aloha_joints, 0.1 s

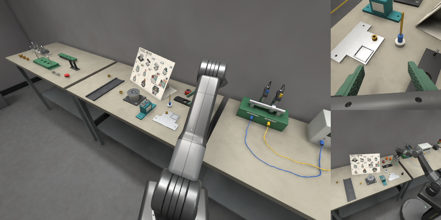R joints 13 72 36 46 94 62, 711 -37 101, -12 76 -64, 99 15 -1, 76. Torso joints 539. Base. Camera -84 11 736, 72 11 -68, 14 -99 0
[0.231, 1.255, 0.636, 0.799, 1.644, 1.086, 0.69, 0.539, 0.000, 0.000, 0.000]

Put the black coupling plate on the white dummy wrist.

[0.259, 1.262, 0.655, 0.869, 1.534, 1.153, 0.69, 0.539, 0.000, 0.000, 0.000]
